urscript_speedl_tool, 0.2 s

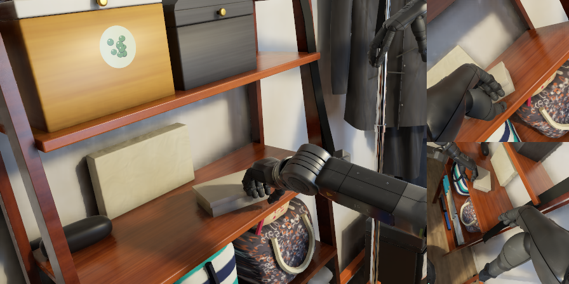R 437 192 965, 0 100 0, -100 0 0, 96, tips 15 -12 123, 21 106 124, 4 106 125, -13 107 122, -28 104 102. L 79 435 800, -15 91 39, 39 41 -82, 8, tips 15 -35 125, 21 -58 125, 4 -58 125, -13 -59 122, -28 -61 109. Camera 466, -4 34 94, 99 11 0

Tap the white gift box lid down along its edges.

speedl(in_tool([-0.002, 0.001, 0.000, 0.00, 0.00, 0.00]), a=5) # right
rq_move(0) # right
set_thumb([0.000, 0.000, 0.000]) # right
set_index([0.000, 0.000, 0.000]) # right
set_middle([0.000, 0.000, 0.000]) # right
set_ring([0.000, 0.000, 0.000]) # right
set_little([0.000, 0.000, 0.000]) # right
speedl(in_tool([-0.008, -0.064, 0.027, 0.00, -0.10, -0.23]), a=5) # left
rq_move(233) # left
set_thumb([0.000, 0.000, 0.000]) # left
set_index([0.000, 0.000, 0.000]) # left
set_middle([0.000, 0.000, 0.000]) # left
set_ring([0.000, 0.000, 0.000]) # left
set_little([0.000, 0.000, 0.000]) # left
